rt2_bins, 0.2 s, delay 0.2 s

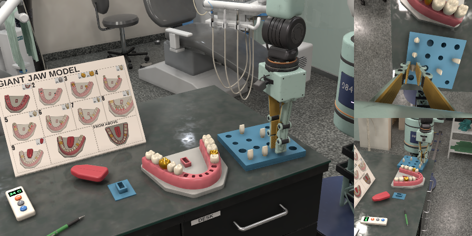R 551 130 53, 0 0 -100, -10 -100 0, 20. Base. Camera 1235 996 689, -35 -83 -45, -91 42 -6

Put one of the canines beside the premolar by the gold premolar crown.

0 128 128 144 128 128 128 255 128 128 128
